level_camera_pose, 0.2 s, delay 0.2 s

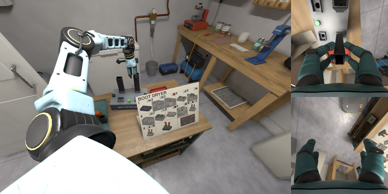R 413 291 -10, 0 100 0, -74 0 67, 112, tips 19 -66 131, 19 66 131, -19 66 131, -19 -66 131. L -86 457 622, 9 100 0, -4 0 100, 19, tips 19 18 131, 19 -18 131, -19 -19 131, -19 19 131. Base. Head 42 48. Camera 705, 0 75 67, 100 0 0
R603573247500600500426500567112t500500500i500500500m500500500r500500500 L479614405509600500496500600019t500500500i500500500m500500500r500500500 B500500500 E500500

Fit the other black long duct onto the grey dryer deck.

L479616405508600501496499600020m500526489r500475489
